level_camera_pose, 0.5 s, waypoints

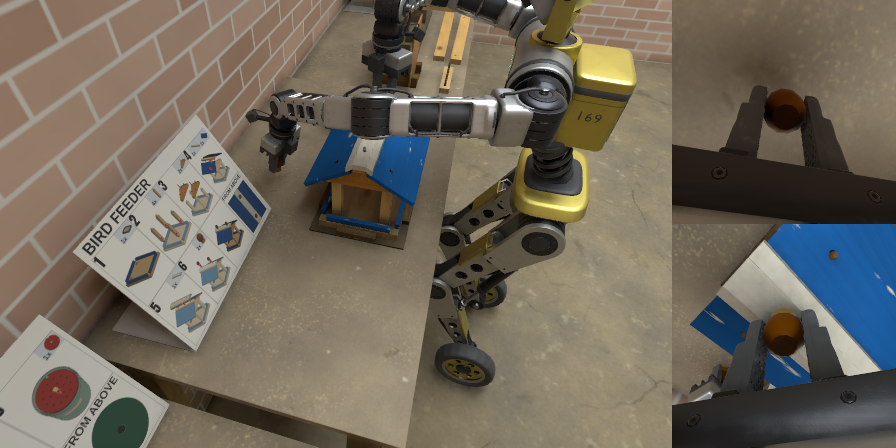R 112 537 941, 0 100 0, 69 0 -72, 29. L -166 741 941, -21 97 14, 54 0 84, 29. Base. Camera 794, 0 72 69, 100 0 0
R528634485500600500569500428029 L459685485479597514554500584029 B500500500

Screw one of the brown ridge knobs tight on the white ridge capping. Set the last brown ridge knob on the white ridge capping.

R528634485500600500569500428019 L459678485479597514554500584000
